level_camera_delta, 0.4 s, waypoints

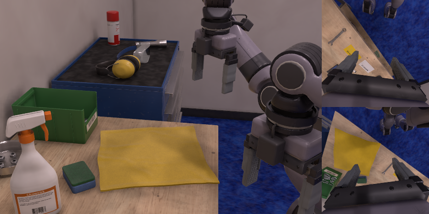R 129 336 838, 0 100 0, 60 0 -80, 94. L 185 374 459, 0 100 0, 60 0 -80, 94. Camera 629, 0 44 90, 100 -1 0

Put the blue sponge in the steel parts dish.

R495501502498504500500
